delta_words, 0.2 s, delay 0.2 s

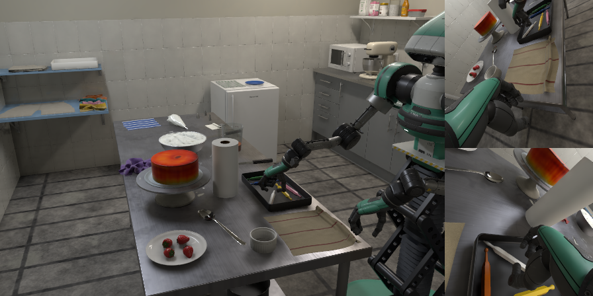R 195 712 1430, 0 100 0, -97 0 23, 18, tips 17 24 106, 17 71 108, 6 43 75, -9 40 67, -21 39 60. L 440 656 1047, 0 100 0, 81 0 -58, 30, tips 15 -24 124, 21 -69 125, 4 -69 125, -13 -70 122, -27 -72 109. Base. Camera 1594, 0 34 94, 100 1 0

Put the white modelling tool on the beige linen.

R left 1 down 3 away 2 tipaway 0 close 4t500503500i500494499m500500498r500500498l500500500 L right 0 close 1t500500500i500500500m500499500r500499500l500500500 B500500500
